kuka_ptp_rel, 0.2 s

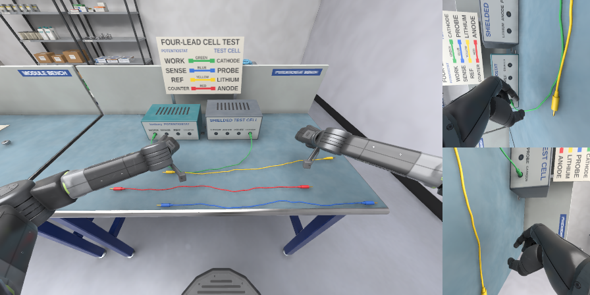R joints 92 62 -102 98 34 -46 14, 603 -391 79, 40 -58 -71, 82 57 0, 14, tips 15 26 124, 15 67 125, 7 43 74, -10 40 66, -22 39 59. L joints 68 46 -75 114 18 -84 23, 544 242 74, 33 63 -71, -88 47 0, 11, tips 15 -28 125, 15 -65 125, 6 -44 74, -10 -40 66, -21 -39 60. Torso joints 279. Base. Head 0 40. Camera 103 -1 523, 73 0 -68, 0 -100 0

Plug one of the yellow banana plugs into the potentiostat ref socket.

R: PTP_REL {A1 -1.73, A2 0.62, A3 0.70, A4 -0.63, A5 -2.57, A6 -3.43, A7 4.30}
R: GRIP(13.9)
L: PTP_REL {A1 -0.95, A2 -3.34, A3 -0.34, A4 -0.51, A5 -2.23, A6 -6.78, A7 4.11}
L: GRIP(11.8)
